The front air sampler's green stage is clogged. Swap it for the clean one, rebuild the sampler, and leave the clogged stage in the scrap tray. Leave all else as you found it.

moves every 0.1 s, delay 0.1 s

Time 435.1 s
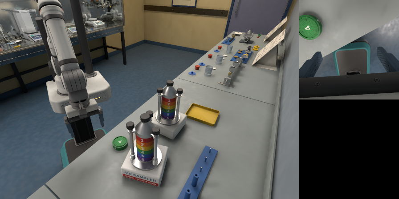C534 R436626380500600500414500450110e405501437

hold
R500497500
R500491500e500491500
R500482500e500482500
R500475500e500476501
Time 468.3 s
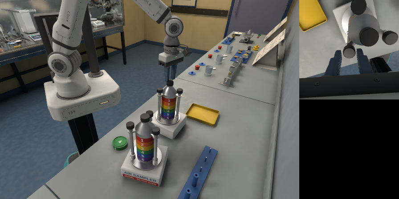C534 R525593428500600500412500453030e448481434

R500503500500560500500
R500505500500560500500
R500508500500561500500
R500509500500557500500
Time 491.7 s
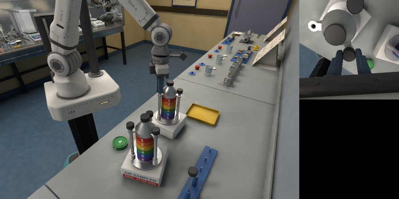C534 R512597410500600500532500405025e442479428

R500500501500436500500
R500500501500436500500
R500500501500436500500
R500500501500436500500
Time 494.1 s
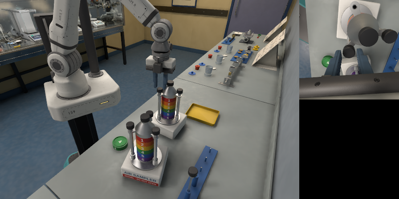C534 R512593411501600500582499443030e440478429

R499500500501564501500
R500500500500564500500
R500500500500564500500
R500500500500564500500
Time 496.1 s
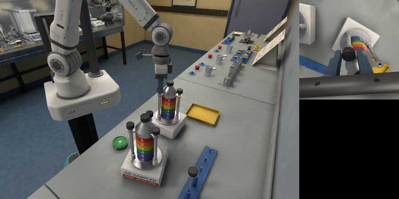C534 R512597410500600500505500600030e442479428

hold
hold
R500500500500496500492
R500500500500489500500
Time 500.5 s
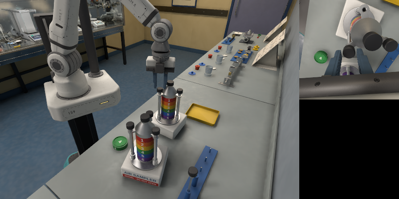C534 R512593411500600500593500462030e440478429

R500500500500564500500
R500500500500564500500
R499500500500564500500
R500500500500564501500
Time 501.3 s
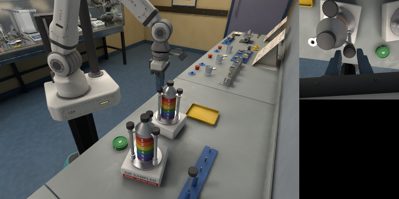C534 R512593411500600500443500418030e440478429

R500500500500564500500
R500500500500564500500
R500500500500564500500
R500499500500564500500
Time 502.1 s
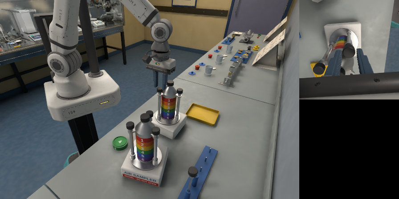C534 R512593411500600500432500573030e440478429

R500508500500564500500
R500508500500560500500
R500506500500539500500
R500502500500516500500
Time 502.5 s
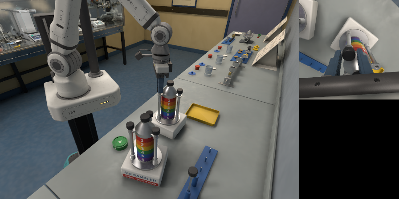C534 R512596411500600500502500600030e442479428

hold
hold
hold
R500500500500496500492
R500500500500489500500
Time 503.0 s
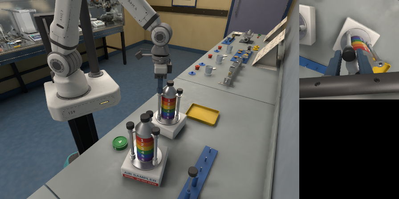C534 R512596411500600500504500600030e442479428

R500500500500469500500
R500500500500450500500
R500500501500439500500
R500500501500436500500
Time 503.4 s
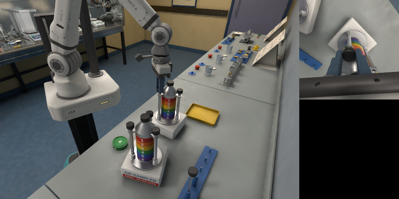C534 R512596410500600500456500590025e442479428

R500500501500435500496
R500500501500436500500
R500500501500436500500
R500500501501436500500
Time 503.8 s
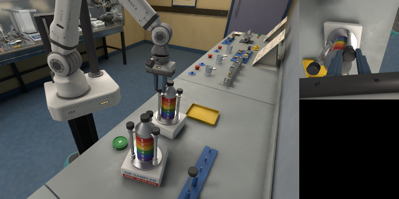C534 R512596410500600500402500522025e442479428

R500500501501436500500
R500500501500436500500
R500500501500436500500
R500500501500436500500
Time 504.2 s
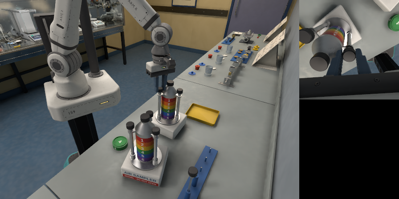C534 R512596410500600500422500438025e442479428

R500500501500436500500
R500500501500436500500
R500500501501436500500
R500500501501436500500
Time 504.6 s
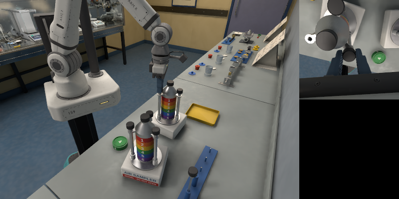C534 R512596410500600500500500400025e442479428

R500500501500436500500
R500500501500436500500
R500500500501436500500
R500500500501436500500
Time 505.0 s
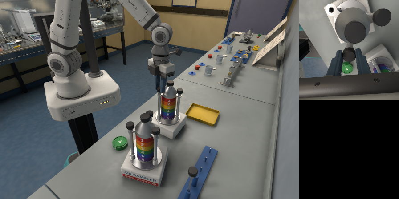C534 R512596410500600500578500437025e442479428

R500500500500436500500
R500500500500436500500
R500500500500436500500
R500500500500436499500
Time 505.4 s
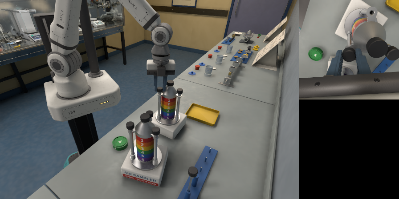C534 R512596410500600500598500521025e442479428

R500500500501436499500
R500500500501440500500
R500500500500460500500
hold
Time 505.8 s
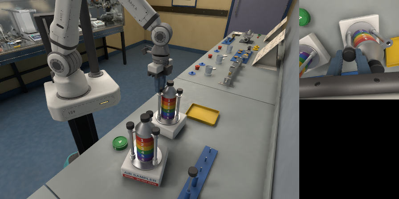C534 R512596410500600500549500587025e442479428

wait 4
R500501501
hold
hold
R500500500
hold
hold
hold
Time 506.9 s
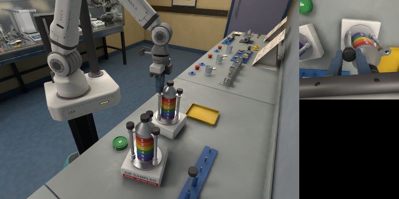C534 R512596410500600500543500590025e442479428

R500500500500504500514
R500500501500511500505
R501497501500529500500
R500493500500547500500
R500491500500557500500
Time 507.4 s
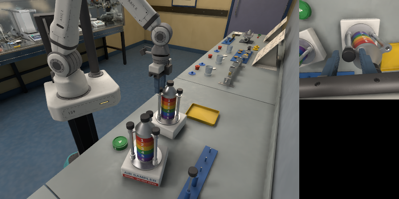C534 R512596411500600500566500575033e441479428

R500492500500560500500
R500495500500560500500
R500498500500560500500
R499500500500560501500
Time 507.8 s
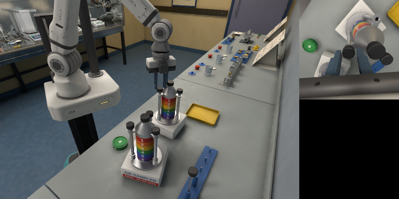C534 R512593411500600500600500502030e440478429

R500500500500560501500
R500500500500560500500
R500500500500560500500
R499500500500560500500
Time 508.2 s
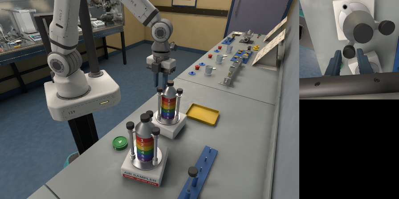C534 R512593411500600500568500427030e440478429

R500500500500560501500
R500500500500561500500
R500500500500561500500
R500500500500560500500
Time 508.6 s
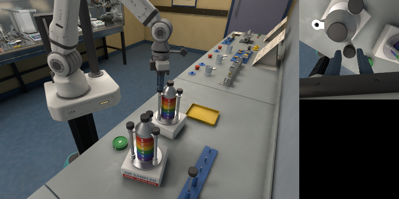C534 R512593411500600500490500400030e440478429

R500500500500560500500
R500500500500560500500
R500500500500560500500
R500500500500560500500
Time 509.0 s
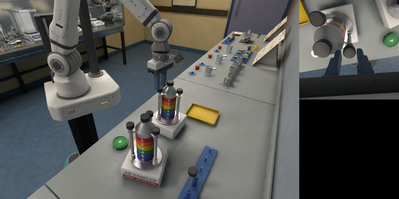C534 R512593411500600500419500441030e440478429

R500500500500560500500
R500502500500560500500
R499505500500560500500
R500508500500560500500
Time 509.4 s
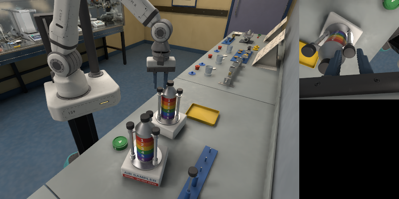C534 R512594411500600499402500520030e441479429

R500509500500556500500
R500506500500537500500
hold
R500500500500503500500
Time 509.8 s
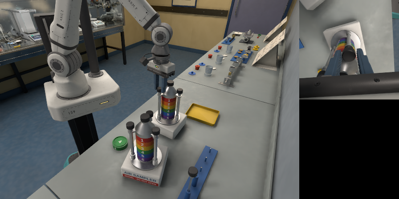C534 R512597411500600500434500575030e442479428

hold
hold
R500499500500496500492
R500499500500489500500
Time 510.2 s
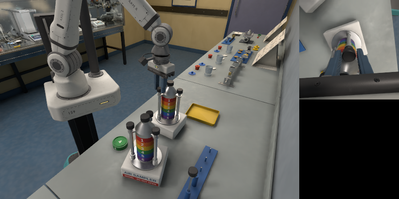C534 R512597411500600500434500575030e442479428

R500499500500470499500
R500500500501452500500
R500500500500442500495
R500500500500440500500
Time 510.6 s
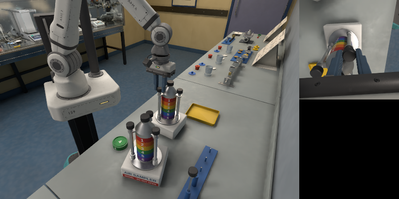C534 R512596410500600500407500536025e442479428

R500500500500440500500
R500499500500440500500
R500499500500440500500
R500499500501440500500
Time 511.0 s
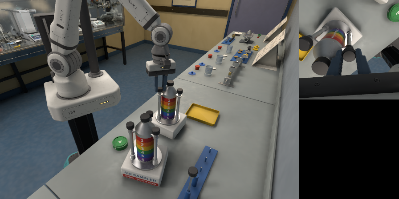C534 R512596410500600500411500455025e442479428

R500499500501440500500
R500499500500440500500
R500499500500440499500
R500499500500440499500
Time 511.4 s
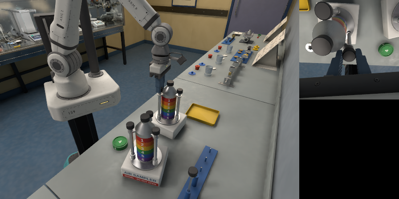C534 R512596410500600500474500403025e442479428

R500499501500439500500
R500498501500439500500
R500498501500440500500
R500498501501440500500
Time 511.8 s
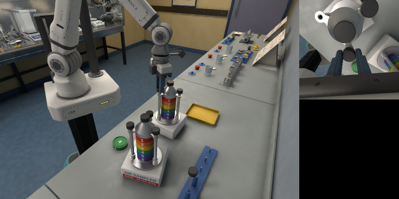C534 R512596410500600500555500416025e442479428

R500498501501440500500
R500499500501440500500
R500500500500440499500
R500500500500440499500
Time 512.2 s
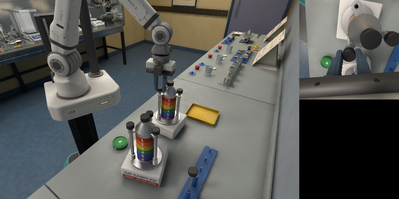C534 R512596410500600500599500485025e442479428

R500499501500440500500
R500499500500440500500
R500499500500440500500
R499499500500444500500
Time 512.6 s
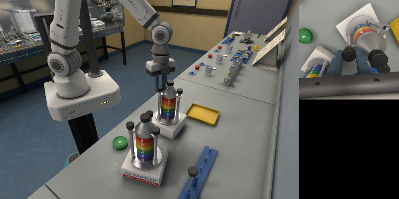C534 R512596410500600500577500564025e442479428

R500499500500463500500
hold
R500500500501497500500
hold
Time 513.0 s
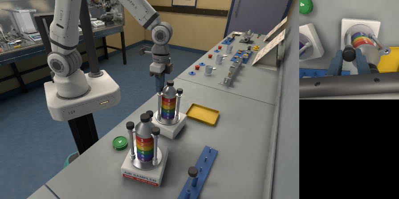C534 R512596410500600500543500590025e442479428

R500500500500500500500
R500493501
R500481500
R500468500
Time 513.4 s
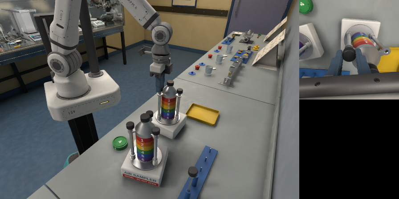C534 R512594411500600500543500590025e440478429

R499459500
R500455500
R500453500
R500453500
